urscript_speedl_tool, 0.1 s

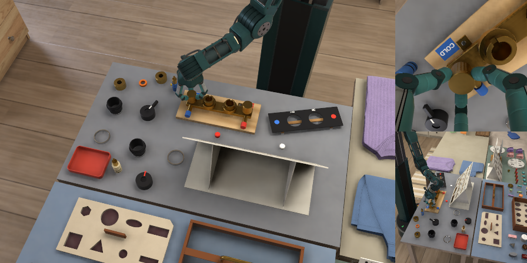R -66 1249 935, 0 100 1, 9 1 -100, 30, tips 0 -23 152, 21 12 152, -20 11 152. Base. Camera 1321, -3 85 53, 100 3 0

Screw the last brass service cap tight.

speedl(in_tool([0.000, 0.000, 0.000, 0.00, 0.00, 0.00]), a=5)
rq_move(201)
set_thumb([0.000, -0.018, 0.006])
set_index([0.017, 0.016, 0.007])
set_middle([-0.017, 0.011, 0.006])
set_base([0.000, 0.000, 0.00])
